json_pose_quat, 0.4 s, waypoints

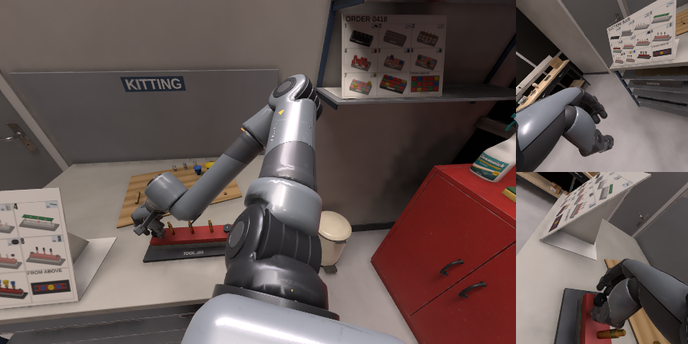R 456 -356 927, 0 0 -100, 98 -17 0, 31, tips 17 23 123, 26 71 124, 6 71 125, -13 40 67. L 450 300 1128, 0 0 -100, -96 29 0, 32, tips 17 -22 124, 26 -71 124, 6 -71 124, -13 -40 67. Base. Head -77 36. Camera 70 -85 1414, 18 -78 -59, -98 -22 0
{"right": {"position": [0.456, -0.356, 0.927], "rotation": [0.001, 0.766, 0.643, -0.001], "gripper": 0.031, "thumb": [0.017, 0.023, 0.123], "index": [0.026, 0.071, 0.124], "middle": [0.006, 0.071, 0.125], "ring": [-0.013, 0.040, 0.067]}, "left": {"position": [0.450, 0.300, 1.128], "rotation": [0.001, 0.596, -0.803, 0.002], "gripper": 0.032, "thumb": [0.017, -0.022, 0.124], "index": [0.026, -0.071, 0.124], "middle": [0.006, -0.071, 0.124], "ring": [-0.013, -0.040, 0.067]}, "base": [0.000, 0.000, 0.000], "head": [-1.349, 0.636]}

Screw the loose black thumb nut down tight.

{"right": {"position": [0.456, -0.357, 0.927], "rotation": [0.001, 0.767, 0.641, 0.000], "gripper": 0.008, "thumb": [0.018, 0.044, 0.118], "index": [0.024, 0.060, 0.123], "middle": [0.006, 0.060, 0.122], "ring": [-0.013, 0.040, 0.064]}, "left": {"position": [0.450, 0.301, 1.129], "ring": [-0.013, -0.040, 0.066]}}
